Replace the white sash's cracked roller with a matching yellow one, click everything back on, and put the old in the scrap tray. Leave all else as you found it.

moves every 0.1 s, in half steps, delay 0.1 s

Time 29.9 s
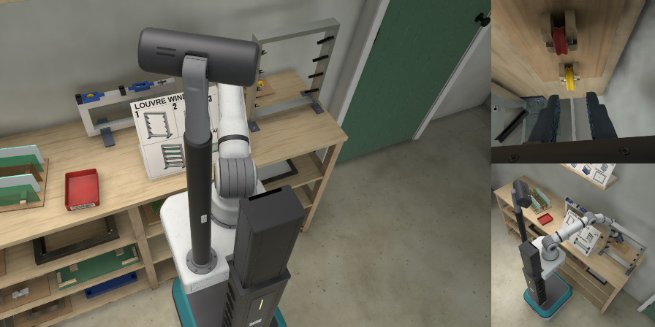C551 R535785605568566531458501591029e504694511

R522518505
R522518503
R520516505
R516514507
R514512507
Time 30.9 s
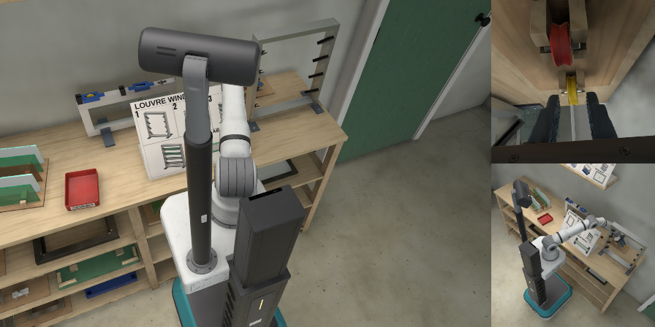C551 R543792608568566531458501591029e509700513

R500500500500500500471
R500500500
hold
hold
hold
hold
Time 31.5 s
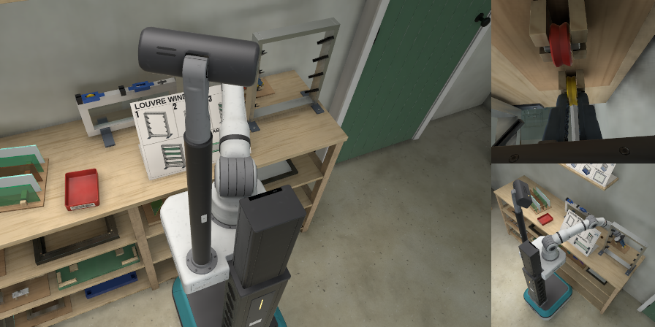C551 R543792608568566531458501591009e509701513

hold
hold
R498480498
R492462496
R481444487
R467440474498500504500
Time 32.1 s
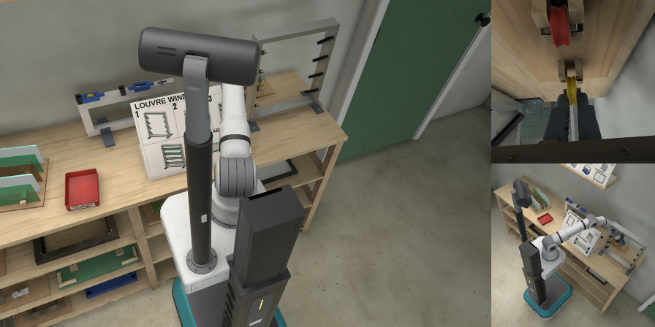C551 R542787607568566532458500591009e509697512

R446438461495500510500
R431442448493500516500
R421450441491502519500
R419458439489502521500
R417464439489500521500
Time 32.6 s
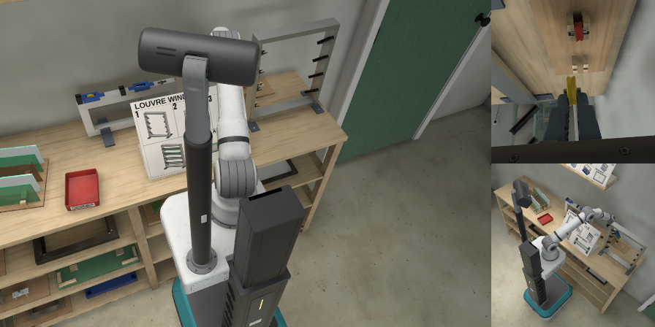C551 R526772595560575528458500591009e503677504

R415466439489500519500
R414466437489500519500
R412466439489500521500
R409466440491500521500
R409464442491500521500
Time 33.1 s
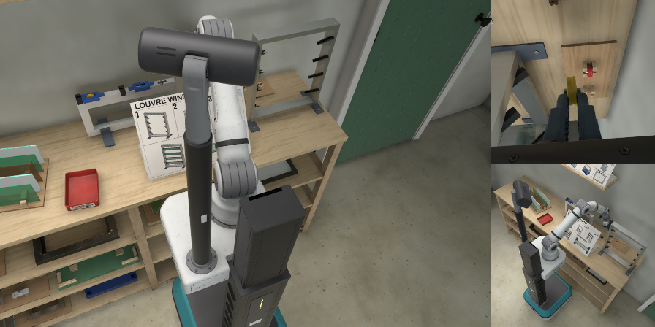C551 R503763579545587521457500590009e497661493

R407462444489500521500
R409458444489500521500
R411456451489500521500
R408454456489500521500
R406452460489500521500
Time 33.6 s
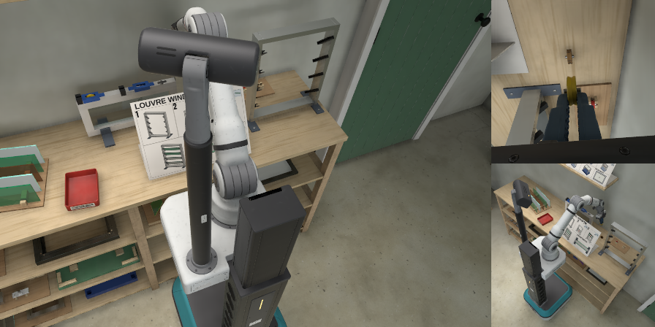C551 R479752565528595513457500590009e492651482

R406448462489500521500
R406446462491500521500
R408446464491500521500
R406450466489500521500
R410460469489500519500
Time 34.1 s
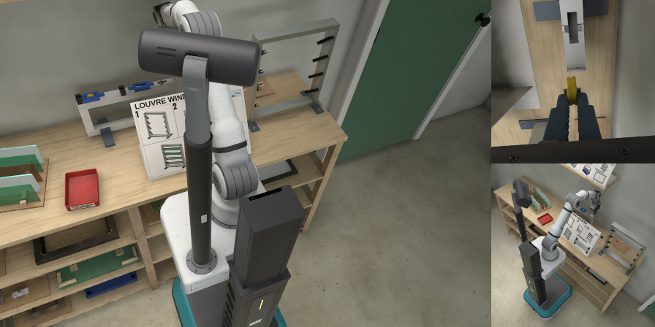C551 R455738555509599505457500590009e488646475

R437502478493500516500
R467546488495500512500
R488558495
R496544500
R500522498
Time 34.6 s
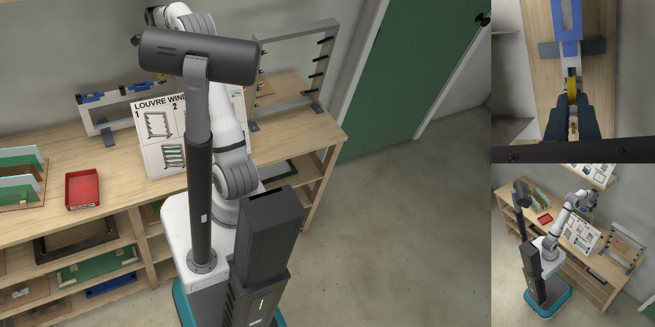C551 R443744551499600499457500590009e484648475

hold
hold
hold
R498504500
R498508502
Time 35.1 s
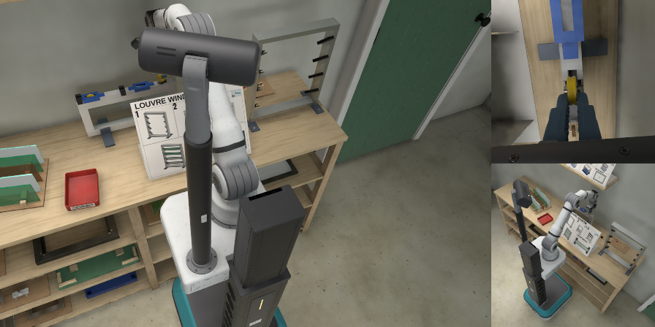C551 R443745551499600500457500590009e484649476

R498512502
R500516502
R500520500
R500520500
R500516500
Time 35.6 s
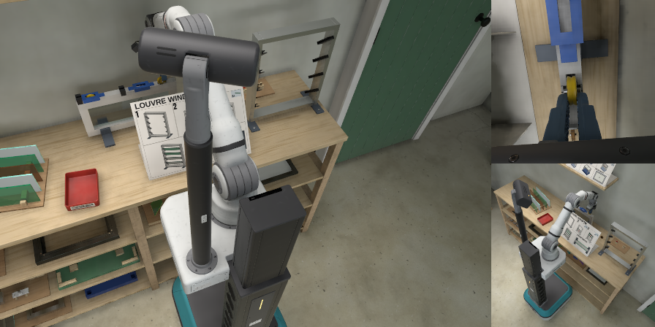C551 R443750551499600499457500590009e483650477

R500512500
R500510500
hold
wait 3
R500500500500500500540
R500500500500500500540
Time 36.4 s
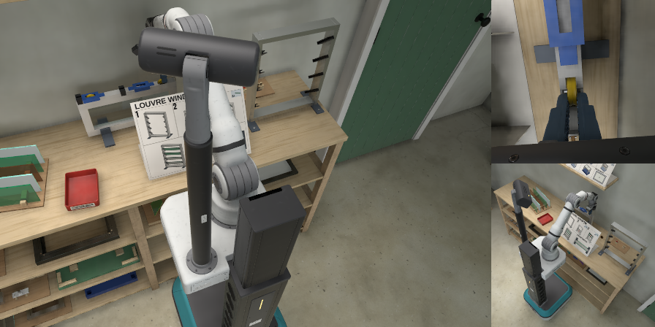C551 R443752551499600500457500590009e482651478

R500500500500500500540
R500500500500500500536
hold
hold
hold
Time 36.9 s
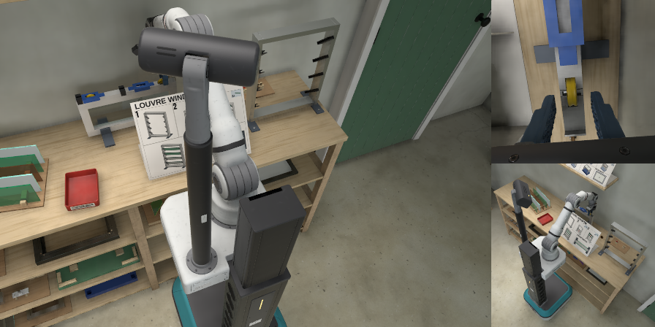C551 R443752551499600500457500590043e482651478

hold
R492500496
R477502487
R459506480
R444510473
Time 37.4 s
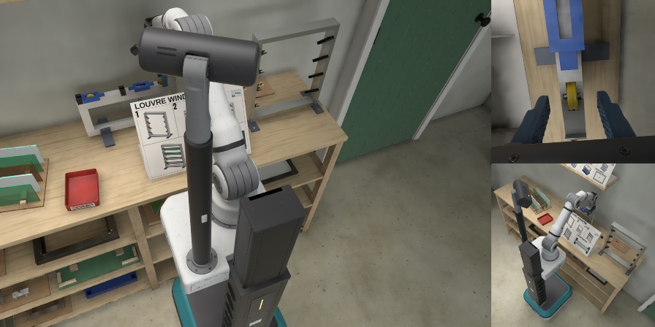C551 R441752550499600500457500590052e481651478

R436510470
R436506468
R446502473
R461500480
R477500489
